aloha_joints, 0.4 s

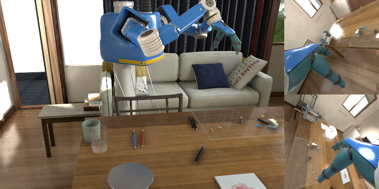R joints 63 61 -33 113 62 -96 54, 581 -190 374, 0 0 -100, 100 0 0, 96, tips 15 -12 123, 21 106 124, 4 106 125. L joints 42 64 -21 130 58 -98 56, 507 217 313, 0 0 -100, -100 0 0, 96, tips 15 12 123, 21 -106 124, 4 -106 125. Torso joints 608. Base. Camera 815 -1412 611, -45 81 -37, 87 49 0
[0.741, 1.119, -0.363, 2.276, 1.006, -1.704, 0.982, 1.00, 0.015, 0.012, 0.123, 0.021, -0.106, 0.124, 0.004, -0.106, 0.125, 1.106, 1.059, -0.582, 1.967, 1.075, -1.678, 0.934, 1.00, 0.015, -0.012, 0.123, 0.021, 0.106, 0.124, 0.004, 0.106, 0.125, 0.608, 0.000, 0.000, 0.000]

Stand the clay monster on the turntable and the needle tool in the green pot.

[0.732, 1.117, -0.364, 2.279, 0.998, -1.700, 0.982, 1.00, 0.015, 0.012, 0.123, 0.021, -0.106, 0.124, 0.004, -0.106, 0.125, 1.097, 1.059, -0.582, 1.972, 1.070, -1.674, 0.936, 1.00, 0.015, -0.012, 0.123, 0.021, 0.106, 0.124, 0.004, 0.106, 0.125, 0.566, 0.000, 0.000, 0.000]
